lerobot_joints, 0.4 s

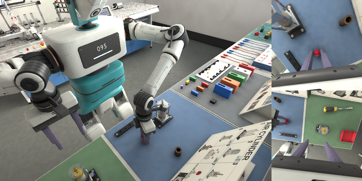R joints 139 73 -121 134 -70 92 63, 304 -288 233, 0 0 -100, -8 -100 0, 71. L joints 97 2 -121 92 -83 59 -29, 399 -22 16, 0 -1 -100, 91 -41 0, 31. Torso joints 335. Base. Camera 696 -318 684, -57 51 -65, 71 70 -7
{"right_j1.pos": 138.6, "right_j2.pos": 72.6, "right_j3.pos": -121.3, "right_j4.pos": 134.1, "right_j5.pos": -69.6, "right_j6.pos": 92.2, "right_j7.pos": 62.7, "right_grip.pos": 56, "left_j1.pos": 97.0, "left_j2.pos": 2.4, "left_j3.pos": -121.0, "left_j4.pos": 91.8, "left_j5.pos": -82.9, "left_j6.pos": 58.8, "left_j7.pos": -28.9, "left_grip.pos": 24, "t1.pos": 334.5, "forward.pos": 0.0, "left.pos": 0.0, "turn_left.pos": 0.0}

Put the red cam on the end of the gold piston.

{"right_j1.pos": 138.7, "right_j2.pos": 72.7, "right_j3.pos": -121.3, "right_j4.pos": 134.1, "right_j5.pos": -69.6, "right_j6.pos": 92.2, "right_j7.pos": 62.7, "right_grip.pos": 56, "left_j1.pos": 97.6, "left_j2.pos": 2.7, "left_j3.pos": -120.6, "left_j4.pos": 92.3, "left_j5.pos": -82.5, "left_j6.pos": 59.3, "left_j7.pos": -28.6, "left_grip.pos": 0, "t1.pos": 334.6, "forward.pos": -0.1, "left.pos": 0.0, "turn_left.pos": 0.0}
